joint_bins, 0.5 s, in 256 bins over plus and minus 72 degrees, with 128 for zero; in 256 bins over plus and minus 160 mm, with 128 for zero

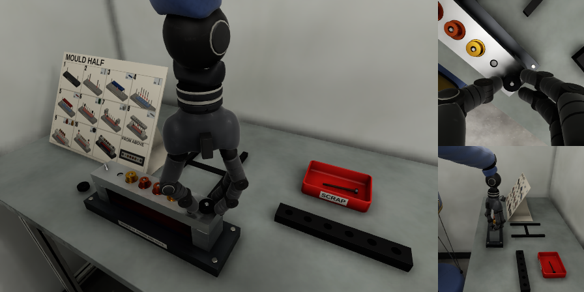R joints 132 45 -127 131 -68 18 -140, 579 -250 126, 0 0 -100, 65 -76 0, 24, tips 0 -24 177, 15 23 178, -15 22 179. Torso joints 606. Base. Camera 319 -420 435, 74 40 -54, 47 -88 -1

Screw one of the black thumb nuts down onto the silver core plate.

128 128 128 128 128 128 128 4 128 136 124 128 123 125 128 123 125 128 128 128 128
